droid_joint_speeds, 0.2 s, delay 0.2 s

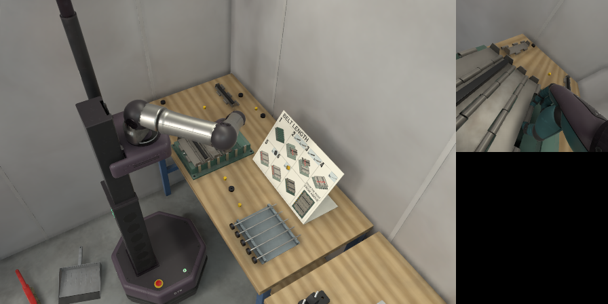R joints 52 87 57 101 -49 36 -75, 449 61 68, 0 0 -100, -5 100 0, 20, tips 16 23 125, 15 71 125, 6 45 62, -10 43 56, -22 42 51. Torso joints 882. Base. Camera -182 -1120 1488, 32 57 -75, 87 -49 1

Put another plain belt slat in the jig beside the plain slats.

[-0.01, 0.01, -0.01, -0.01, 0.00, -0.01, 0.00, 0.74, 0.000, 0.000, 0.000, 0.000, 0.000, 0.000, 0.000, 0.000, 0.000, 0.000, 0.000, 0.000, 0.000, 0.000, 0.000, 0.000, 0.000, 0.000, 0.00]
